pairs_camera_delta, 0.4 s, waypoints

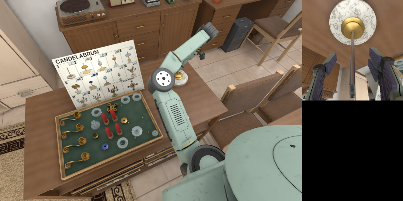R 169 -229 905, -41 37 83, -34 78 -52, 69. Base. Camera 763, 2 -55 -83

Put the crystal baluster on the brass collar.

position x=-81 y=+11 z=-20 rotation rx=-0.1 ry=-0.6 rz=+0.4 grip=-9 | base forward=+0 left=+0 turn_left=+0.0
